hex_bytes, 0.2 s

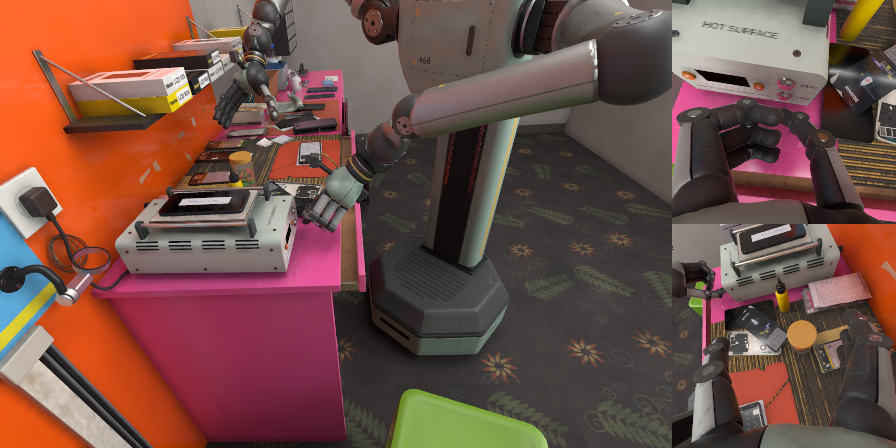R -247 269 851, -10 65 -75, -98 7 19, 126, tips 0 -75 145, 23 74 147, 0 74 147, -23 74 147. L -85 415 590, -72 69 -3, -4 0 100, 0, tips 0 0 145, 23 -11 108, 0 -11 108, -23 -11 108. Camera 452, -4 59 81, 100 6 0

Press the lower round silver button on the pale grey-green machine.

80080080080080080000080080080080080080080080080080080080082280B831800800800FFF800800800800800800800800800800800800
